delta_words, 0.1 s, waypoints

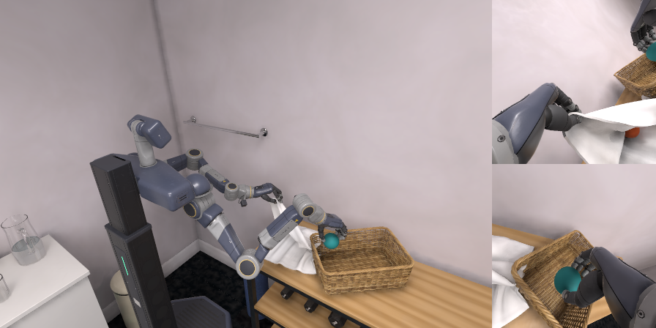R 271 800 968, 7 100 4, 93 -8 36, 51, tips 15 15 125, 21 81 125, 4 81 125, -12 75 122, -28 77 109. L 94 789 1240, 67 74 8, -74 67 -8, 0, tips 15 -38 125, 21 -50 126, 5 -51 126, -12 -47 122, -28 -49 110. Camera 999, -4 42 91, 100 8 0

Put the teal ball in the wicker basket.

R right 90 down 20 cw 12 tipleft 1 close 15t501509499i500490499m500499500r500500500l500501500 L left 1 tipaway 0t504466483i498520491m501509494r500500500l500499500
